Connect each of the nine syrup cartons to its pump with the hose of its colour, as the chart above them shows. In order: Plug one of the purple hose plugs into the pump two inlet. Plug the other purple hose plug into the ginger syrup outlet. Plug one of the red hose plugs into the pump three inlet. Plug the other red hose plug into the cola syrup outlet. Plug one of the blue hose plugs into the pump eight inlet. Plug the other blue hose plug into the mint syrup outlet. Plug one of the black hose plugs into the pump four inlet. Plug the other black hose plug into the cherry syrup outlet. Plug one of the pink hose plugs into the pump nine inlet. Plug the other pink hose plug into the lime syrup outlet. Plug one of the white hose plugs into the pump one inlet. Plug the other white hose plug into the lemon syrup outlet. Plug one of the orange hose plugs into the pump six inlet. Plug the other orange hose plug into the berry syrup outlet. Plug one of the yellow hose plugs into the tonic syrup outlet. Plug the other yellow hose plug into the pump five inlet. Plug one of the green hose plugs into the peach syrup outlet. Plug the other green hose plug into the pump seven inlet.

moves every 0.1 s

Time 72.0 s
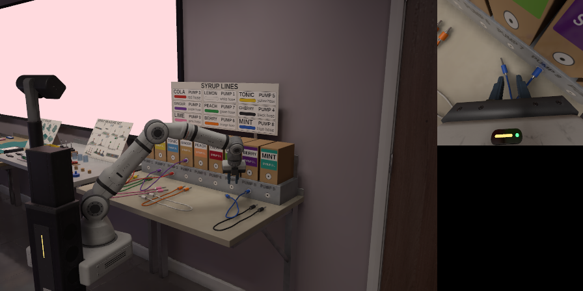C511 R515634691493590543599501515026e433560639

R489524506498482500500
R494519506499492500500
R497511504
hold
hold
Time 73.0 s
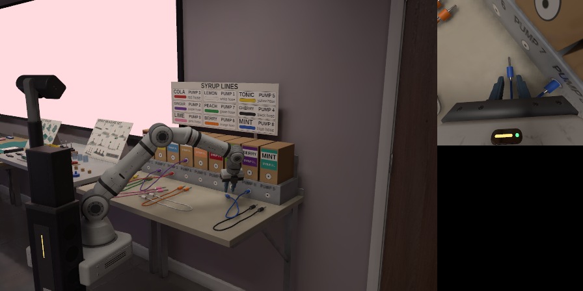C511 R511647695487591539595501531026e436563642

R497524509
R497523509
R498517507
R498511504
R499504502
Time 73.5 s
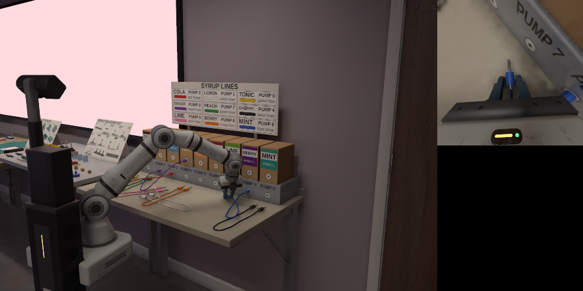C511 R510655698487591540595500531026e437566644

hold
R500501501500500500473
hold
hold
hold
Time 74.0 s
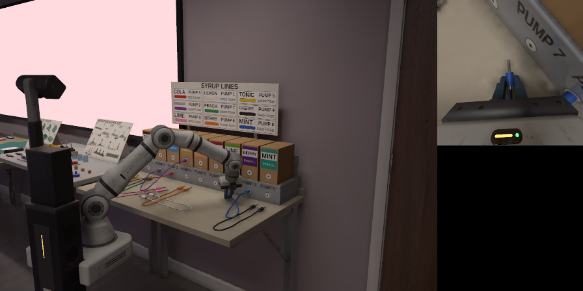C511 R510655698487591540595500531017e438566645

hold
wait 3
R501493499
R502483497
R504465494500501500500
R507452490500503500500
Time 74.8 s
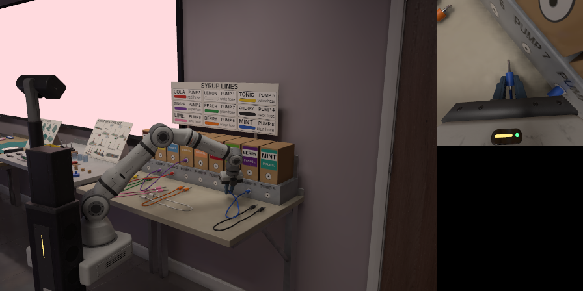C511 R511646697488591540595500530016e436564643

R513444483501510500500
R519445475503519501500
R524453468504526501500
R528464463504531501500
R531476461504533500500
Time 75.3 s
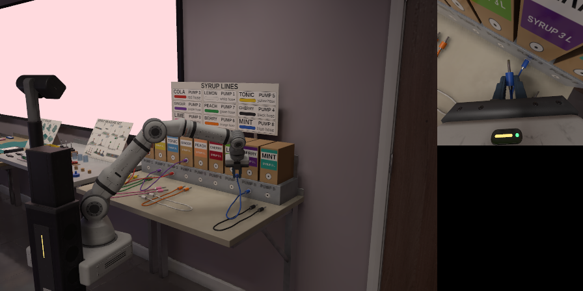C511 R522623682505588546599501489016e431557634

R533486461504533499500
R536495463504533498500
R541502468504532498500
R546508483503525498500
R547513499501516499500
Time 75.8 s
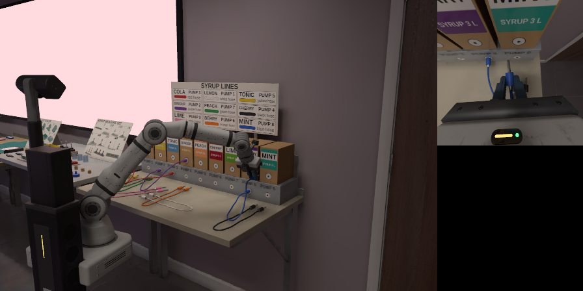C511 R543622667530585543581501442016e433558628

R536512511500507499500
R521507513
R508501509500500499500
hold
hold
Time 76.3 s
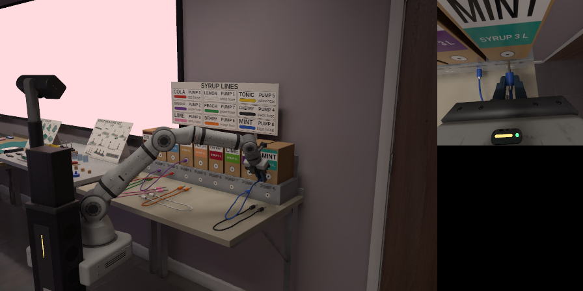C511 R551625671532585542579500438016e441566631

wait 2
R500500501
R501500502
R502499504
R502498505
R503499505
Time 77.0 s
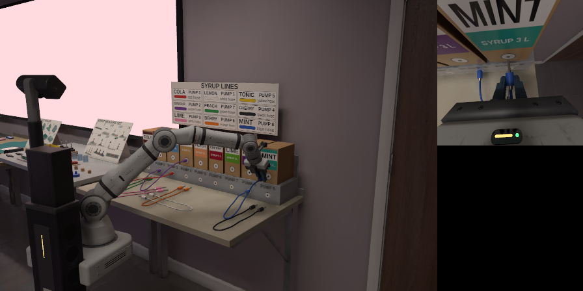C511 R552624673532585542579500439016e442567632

R503500505
R504500505
R503499505
R503500505
R504500506500500500500
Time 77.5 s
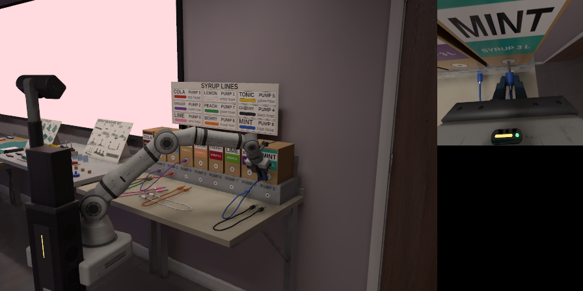C511 R554624675533585541579500438016e443569633

R503500506
R503500506
R504500506
R505500507
R504500507
